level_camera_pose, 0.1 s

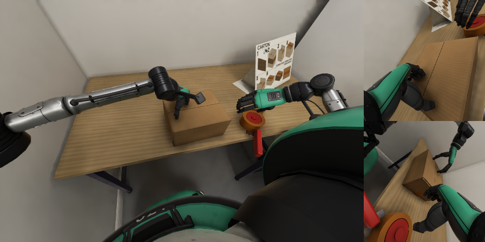R 315 399 370, -8 92 38, -100 -7 -6, 80, tips 15 -1 124, 21 95 126, 4 94 125, -12 95 122, -28 94 107. L 12 388 358, 0 100 1, -41 1 -91, 74, tips 14 -2 124, 21 -92 125, 4 -90 125, -12 -93 122, -28 -93 108. Base. Camera 1326, 3 80 61, 100 -3 0
R579600343492592538400493494080t500500500i500500500m500500500r500500500l500500500 L503597340500600501459501409074t500500500i500500500m500500500r500500500l500500500 B500500500

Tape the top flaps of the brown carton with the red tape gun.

R581603337494597524401497487080t500499500l500501500 L503600340500600499459499409075t503497501m499492502
